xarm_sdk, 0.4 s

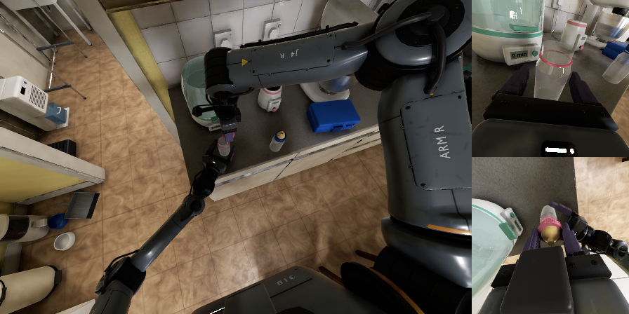R 522 -95 184, 0 0 -100, -99 11 0, 46. L 538 -77 53, 75 -64 -13, -65 -76 0, 80. Base. Camera 214 -19 703, 36 -13 -92, -33 -94 0
right.set_servo_cartesian([521.7, -94.8, 184.2, -179.7, 0.2, -96.2])
right.set_gripper_position(416)
left.set_servo_cartesian([538.4, -77.4, 53.3, 178.9, -82.4, -39.4])
left.set_gripper_position(723)
base.move(0.0, 0.0, 0.0)

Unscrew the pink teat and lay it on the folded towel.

right.set_servo_cartesian([513.6, -144.1, 187.8, -180.1, -0.2, -141.9])
right.set_gripper_position(328)
left.set_servo_cartesian([521.0, -62.5, 56.5, 178.8, -82.4, -39.2])
base.move(0.0, -0.2, 0.0)
